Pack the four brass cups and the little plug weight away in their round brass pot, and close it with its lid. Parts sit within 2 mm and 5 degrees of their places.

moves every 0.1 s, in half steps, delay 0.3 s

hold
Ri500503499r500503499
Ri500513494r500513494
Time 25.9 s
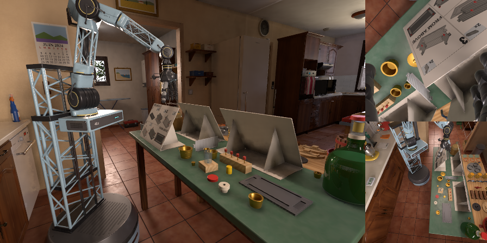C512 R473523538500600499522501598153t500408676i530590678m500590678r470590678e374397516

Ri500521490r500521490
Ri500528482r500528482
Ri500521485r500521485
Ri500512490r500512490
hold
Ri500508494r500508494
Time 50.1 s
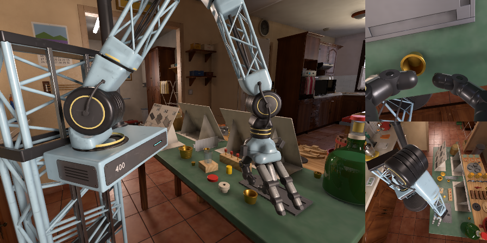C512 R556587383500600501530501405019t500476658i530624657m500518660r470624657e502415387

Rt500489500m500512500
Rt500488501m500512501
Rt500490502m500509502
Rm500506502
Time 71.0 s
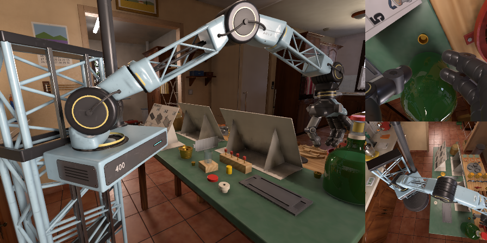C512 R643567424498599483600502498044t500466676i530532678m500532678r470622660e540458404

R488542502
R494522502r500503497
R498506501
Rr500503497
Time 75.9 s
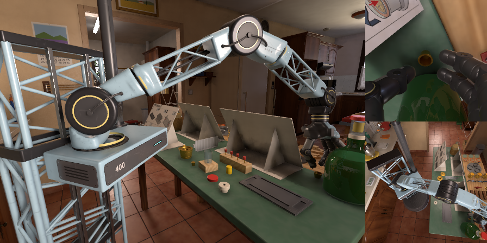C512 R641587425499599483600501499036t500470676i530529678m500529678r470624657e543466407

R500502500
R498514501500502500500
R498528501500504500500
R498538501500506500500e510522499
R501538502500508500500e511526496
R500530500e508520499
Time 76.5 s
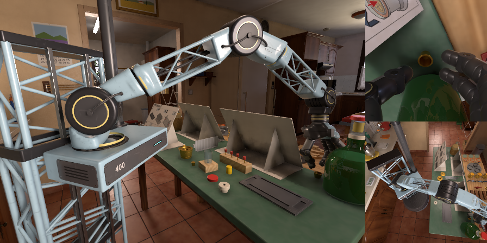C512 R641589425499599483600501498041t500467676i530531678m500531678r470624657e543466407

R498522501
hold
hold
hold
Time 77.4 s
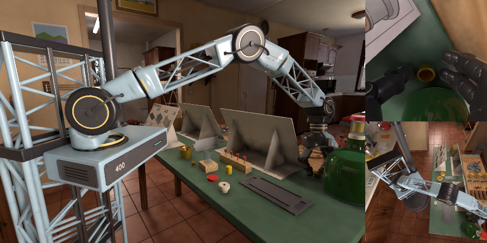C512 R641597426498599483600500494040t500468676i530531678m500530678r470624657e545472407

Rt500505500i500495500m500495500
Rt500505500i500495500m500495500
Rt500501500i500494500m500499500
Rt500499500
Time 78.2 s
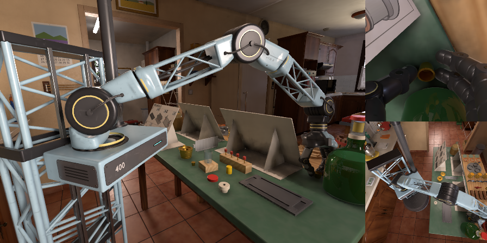C512 R641597426499599483600500494027t500474676i530522678m500524679r470624657e545471407

Ri500495500
Ri500495500
Ri500495500
R497496499i500495500
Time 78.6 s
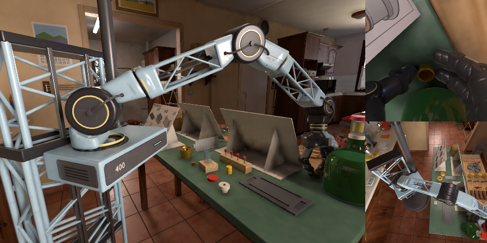C512 R641597426498599483600500494027t500473676i530517678m500524679r470624657e545471407

R499486498i500495500
R501468497500496500500i500495500
R503456497500494500500t500504499i500498499m500497499
R504458499500492500500t500509498i500496498m500493498r500497502
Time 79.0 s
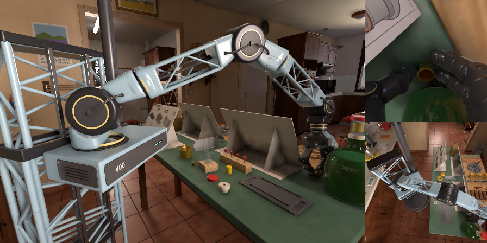C512 R640597426498599483600501494027t500473676i530512678m500524679r470624657e545471407

R502470499500494500500t500513496i500493496m500490497r500493506
R500484500t500502500i500499500m500498500r500501499
Rt500502501m500498501
R500500500t500500502i500502503m500499502
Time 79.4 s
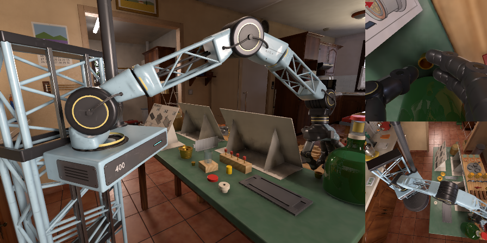C512 R641589425499599483600500498019t500478675i530507677m500520677r470623659e544467406

Rt500502501m500497501
Rt500504500m500496500
Rt500504500m500495500
Rt500502500i500507500m500499500
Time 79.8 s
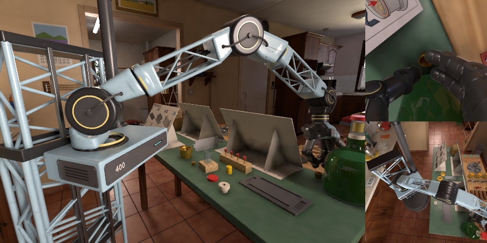C512 R641588425499599483600501499012t500481676i530507678m500516678r470624657e543466406

R500502500t500497500i500511499m500504500
R500504500t500492501i500514500m500508500
R500506500t500489500i500513500m500511500
R499508498t500488500i500513500m500512500
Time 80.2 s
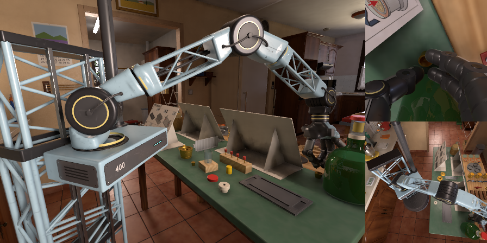C512 R641588425499599483600501499005t500485676i530509678m500513678r470624657e543466406

R500512500500502500500t500488500i500512500m500512500
R500520500500504500500
R498526501500506500500
R497528499500506500500
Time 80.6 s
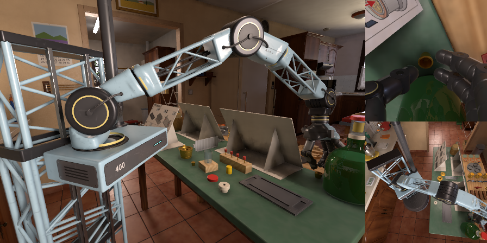C512 R641589425499599483600501499027t500474676i530524678m500524678r470624657e544467406

R499526498500504500500
R502524499
R502514499
R500504500
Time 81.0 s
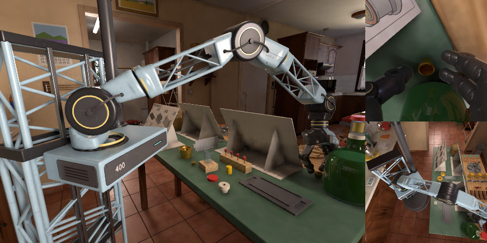C512 R641595425498598483600501495040t500467676i530531678m500531678r470624657e545470407

hold
Rt500501500i500499500m500499500
Rt500505500i500496500m500496500
R499500498500502500500t500508500i500492500m500492500
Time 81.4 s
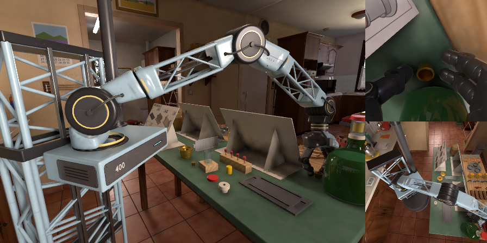C512 R641597425498599483600501494041t500467676i530531678m500531678r470624657e546472407

Rt500511500i500489500m500490500
R500500500500500500500t500506500i500495500m500495500
Rt500506500i500495500m500495500
Rt500505498i500498499m500496498r500499501
Rt500511496i500493498m500490497r500495504
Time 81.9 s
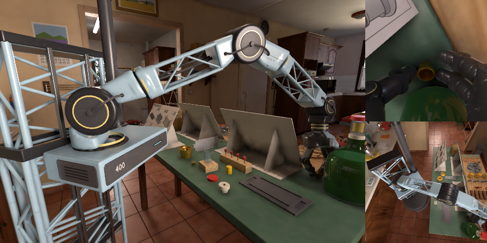C512 R641597425498599483600501493026t500475676i530523678m500524678r470624657e546472407

Rt500514494i500490496m500487495r500493506
Rt500512495i500492497r500493506
Rt500512496m500486496r500492506
Rt500510497r500492506
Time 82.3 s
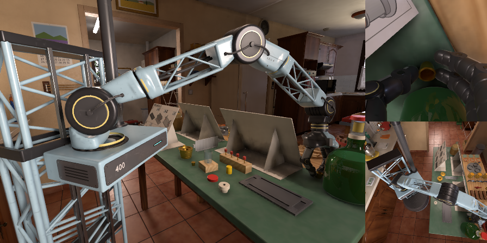C512 R641597425498599483600501494023t500478676i530518677m500524678r470622659e546472407

R497500499r500492506
Rt500509497r500492505
Rt500508498i500501501r500492505
Rt500507498m500486496
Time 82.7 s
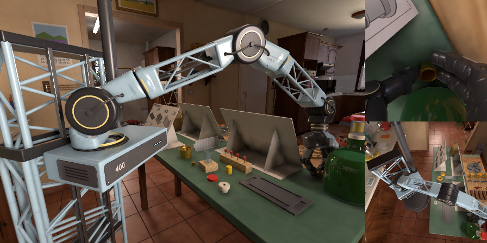C512 R641597425498599483600501494022t500480675i530512674m500525679r470613666e546472407

Rr500494503
R500500500t500507498i500501501m500488497r500494503
Rt500506498m500489497
Rt500505498i500502501r500495502
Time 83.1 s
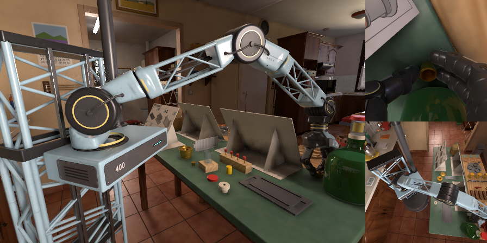C512 R641597425498599483600501494022t500479675i530513675m500525679r470605672e546472407

R500496500m500490497r500495502
R500488500t500504498i500502500
R500476500500498500500m500489496r500497501
R500462500500494500500
R501460497500492500500t500507498i500499500m500488496
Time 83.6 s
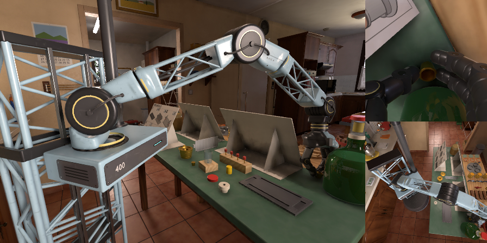C512 R641597425498599483600501494023t500478675i530515676m500525679r470597675e546472407

R503466497500494500500t500510497i500497499m500487496
R504478499500496500500t500511497i500496499m500486496
hold
Rt500509497
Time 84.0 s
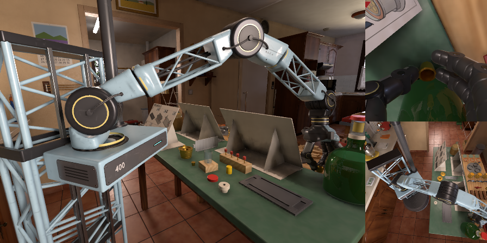C512 R641590425499599483600501498023t500478675i530516676m500524678r470594676e544468406

Rt500508497i500501500m500487496
Rt500506498m500488496
R500486500t500505499i500503501m500489497
R504468499
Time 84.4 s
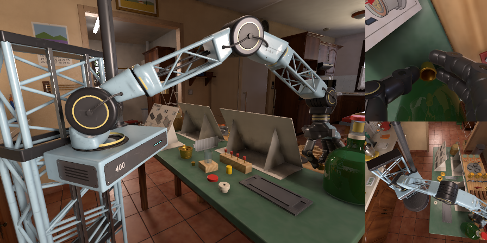C512 R642588425499599483600501499022t500479675i530512675m500524679r470594676e543466406

R506442500
R509422501t500505498
R508404504i500501500m500490497
R506394506t500505498m500491497
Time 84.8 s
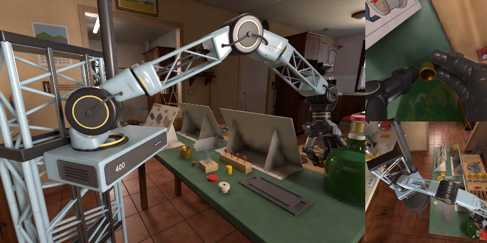C512 R642583425499599483600501499023t500478676i530515676m500524679r470594676e543465406

R499388509m500490496
R488390513m500489496
R474392516500498500500t500507498i500499500
R462392518501496502500m500488497
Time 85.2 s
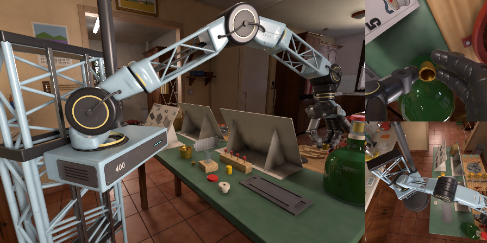C512 R644562426500599483600500499023t500478676i530516676m500524679r470594676e539458405

R451396517501496502500t500509497
R441404519499496503500
R429418523498494501500t500508498i500499500
R419430530501492502500t500507498m500489497
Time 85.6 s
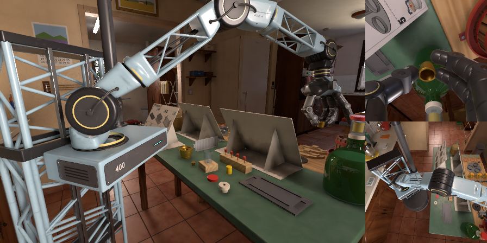C512 R637539429500599484600500501023t500478676i530515676m500523678r470594676e531446405

R409444532501490502500t500506498i500501500e431430490
R401454531501490502500t500505498m500490496e424432488
R394464531501490502500m500490497e421436492
R392472536501488502500t500504499m500491497
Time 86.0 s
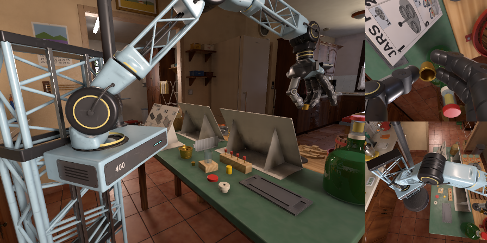C512 R621522435501599483600500506023t500478676i530514676m500524679r470594676e517430405

R393482533499486503500t500506498m500490496
R392490529499486503500t500507498i500499500m500489496
R389496533501486502500
R387498535501486502500m500489497
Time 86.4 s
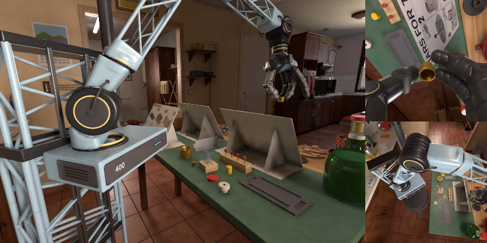C512 R599515442503599484599500515023t500477676i530516676m500523678r470594676e500415403

R390504538501484502500
R395516539501482502500
R399526538501482502500
R401530539501482502500
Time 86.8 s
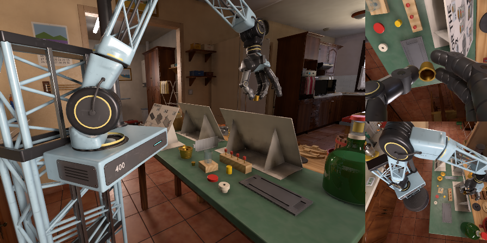C512 R575515449505599484597500526023t500477676i530515676m500523678r470594676e483405401

R406538539501480502500t500506498i500501500m500490497
R411548537501478502500
R420560537501476502500
R427570538501476502500m500489497
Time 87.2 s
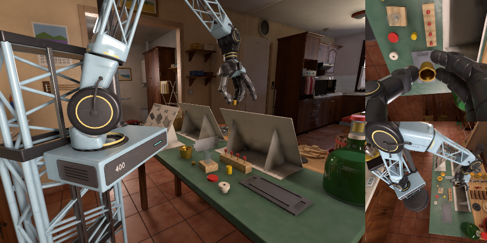C512 R553521457507599485592500540023t500477676i530515676m500523678r470594676e470401401

R435580540501476502500
R446586540501478502500
R454594537500480500500
R461600535500482500500
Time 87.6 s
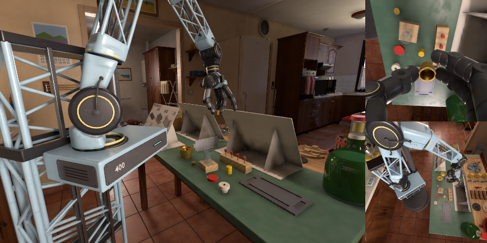C512 R536535466509599486583501555023t500477676i530515676m500523678r470594676e467400403

R468602530502484499500
R475604526502486499500
R482606521502488499500
R488608519503492501500
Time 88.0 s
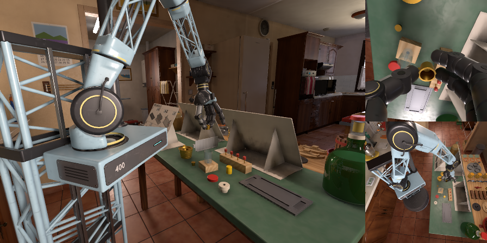C512 R527556474510599486574501567023t500477676i530516676m500523679r470594676e475404412

R493604515502494499500
R496598512502496499500
R499578509
R504554505502498499500
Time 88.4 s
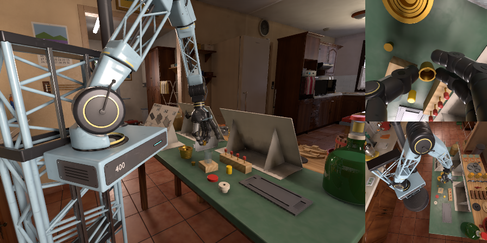C512 R523579478511599488569502572023t500477676i530516676m500523679r470594676e486414425

R503534503
R501524502
R500516500
R502508499t500505498m500490497
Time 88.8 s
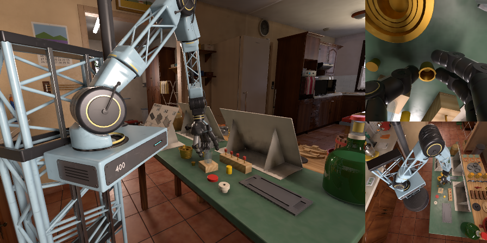C512 R523594480511599488568501574023t500477676i530516676m500523679r470594676e493423437

Rt500502499m500496499
Rt500499500m500501500
Ri500501500
Rm500501500
